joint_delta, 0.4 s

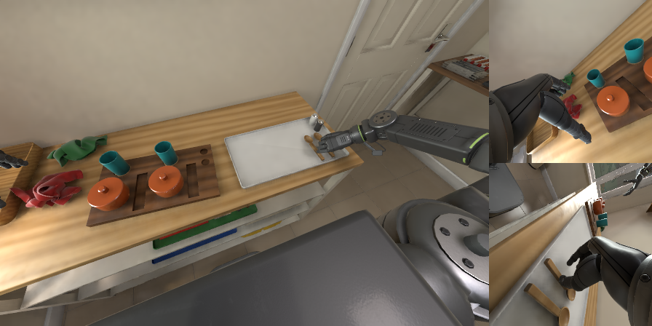R joints 88 96 -114 94 141 -50 -131, 400 -457 903, 47 0 -88, 1 100 1, 12, tips 13 21 104, 13 56 105, 6 36 62, -8 34 55, -18 32 50. L joints 3 82 19 126 76 -82 33, 432 369 1111, 0 0 -100, -100 0 0, 81, tips 13 10 103, 18 -89 104, 3 -90 105, -11 -90 102, -24 -88 86. Torso joints 745. Base. Head -20 55. Camera 120 -25 1404, 54 -20 -82, -34 -94 0

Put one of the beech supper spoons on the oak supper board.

R495495494492504505488503t500498501i499503501m500500501r500500501l500500500 B500500500 E501500
